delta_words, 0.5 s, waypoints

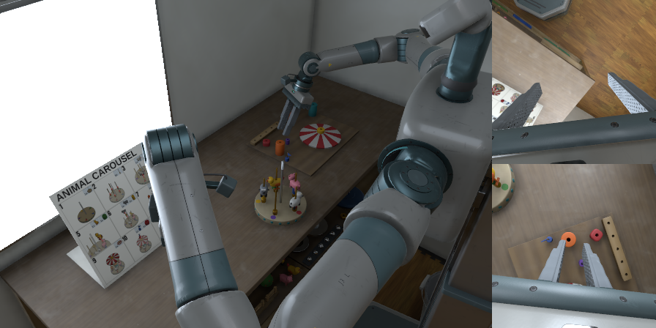R 132 951 1357, -31 94 -14, -40 1 92, 33. L -117 664 526, 0 100 0, 6 0 -100, 128. Base. Camera 1818, 0 63 77, 100 1 0

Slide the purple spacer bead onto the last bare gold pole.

R right 24 down 24 away 43 tipaway 1 cw 11 L right 0 B500500500
